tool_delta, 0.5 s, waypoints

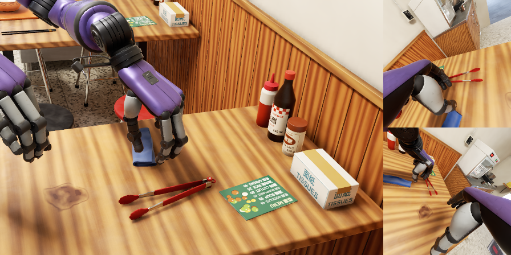R -381 640 958, 0 100 0, 91 0 -40, 168, tips 26 -18 216, 37 182 218, 7 183 219, -22 184 213, -49 181 180. L -47 762 1101, 3 100 -3, -86 4 52, 55, tips 26 -38 218, 41 -119 219, 11 -121 219, -18 -70 116, -37 -68 104. Camera 856, 4 53 85, 100 -8 0

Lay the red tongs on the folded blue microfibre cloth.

R500500500500500500500 L527475505504503528467t500480500i500515500m500516500r500500500l500500499
